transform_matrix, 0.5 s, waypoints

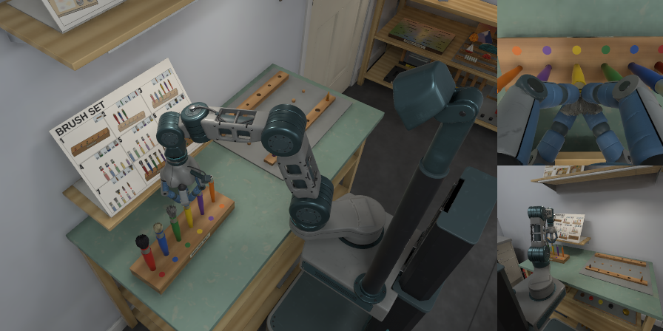R 500 293 198, -7 5 -100, 67 74 -1, 13, tips 0 -14 156, 15 0 157, 0 17 156, -17 0 157. Base. Camera -86 751 1184, 39 -52 -76, -80 -60 0
matrix: -0.740 0.669 -0.071 0.500 0.667 0.743 0.048 0.293 0.084 -0.012 -0.996 0.198; gripper: 0.013; thumb: 0.000 -0.014 0.156; index: 0.015 0.000 0.157; middle: 0.000 0.017 0.156; ring: -0.017 0.000 0.157
base: 0.000 0.000 0.000

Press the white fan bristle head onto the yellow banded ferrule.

matrix: -0.741 0.668 -0.072 0.500 0.667 0.744 0.047 0.293 0.085 -0.013 -0.996 0.187; gripper: 0.000; thumb: 0.000 0.006 0.143; index: -0.019 0.000 0.133; middle: 0.000 -0.015 0.134; ring: 0.016 0.000 0.133
